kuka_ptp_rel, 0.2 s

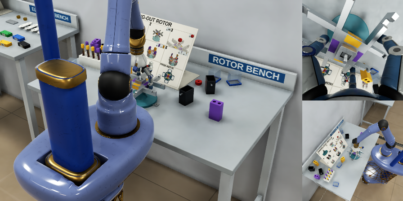R joints -29 27 -3 119 3 33 -69, 416 178 86, 1 1 -100, -4 100 1, 124, tips 0 -70 146, 61 35 146, -60 35 146. Torso joints 593. Base. Camera -790 -745 943, 69 49 -53, 57 -82 -1

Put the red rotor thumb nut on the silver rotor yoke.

PTP_REL {A1 -0.03, A2 -0.24, A3 -0.02, A4 -0.01, A5 -0.04, A6 0.24, A7 0.05}
GRIP(121.4)
SET_thumb({thumb_x 0.0, thumb_y 0.2, thumb_z -1.0})
SET_index({index_x -1.0, index_y -0.6, index_z -0.6})
